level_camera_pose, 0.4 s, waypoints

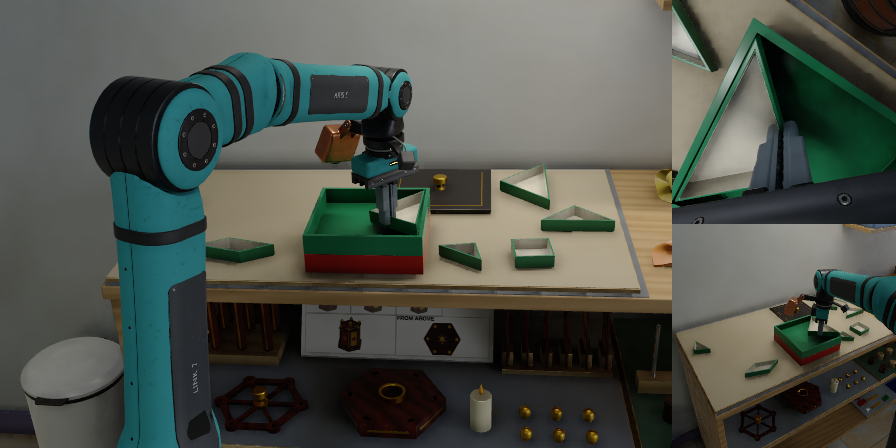R 48 667 1401, 1 100 -1, -81 0 -59, 2. Camera 1556, -3 43 90, 100 6 0
R512667600501600499419500441002

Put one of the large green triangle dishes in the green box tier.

R512668600500600500419500442000
